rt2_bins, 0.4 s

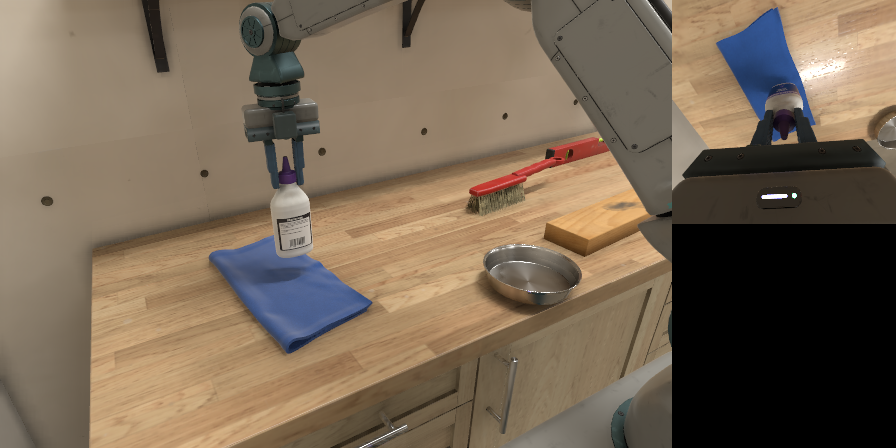R 614 207 193, 0 0 -100, -17 -99 1, 29. Camera -39 426 442, 81 -38 -44, -44 -90 -5

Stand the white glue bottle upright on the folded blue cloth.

0 129 152 100 128 128 128 255
